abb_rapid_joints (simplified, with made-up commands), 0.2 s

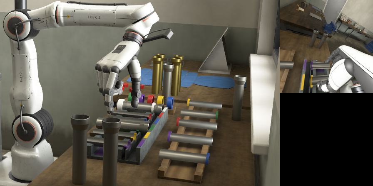R joints -2 -12 101 -83 131 70, 414 -127 139, 10 -5 -99, -48 -88 -1, 54, tips 22 16 177, 22 121 178, 8 62 106, -14 57 94, -30 56 85. Torso joints 262. Camera 750 -1450 495, -20 95 -23, 97 22 5
MoveAbsJ [-1.9,-12.1,100.8,-83.0,131.1,70.2], v10, fine, tool0;
g_MoveTo 54.0;
Set_thumb [21.6,15.8,176.9];
Set_index [21.9,120.5,178.4];
Set_middle [8.5,61.7,105.7];
Set_ring [-14.3,56.9,93.6];
Set_little [-30.3,55.7,84.8];
Set_torso [261.8];

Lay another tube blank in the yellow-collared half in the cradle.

MoveAbsJ [-0.3,-13.0,102.1,-83.0,128.7,78.4], v150, fine, tool0;
g_MoveTo 41.0;
Set_thumb [21.6,24.8,176.9];
Set_index [21.9,109.5,178.4];
Set_middle [8.3,61.5,105.7];
Set_ring [-14.4,57.1,93.4];
Set_little [-30.1,55.7,84.8];
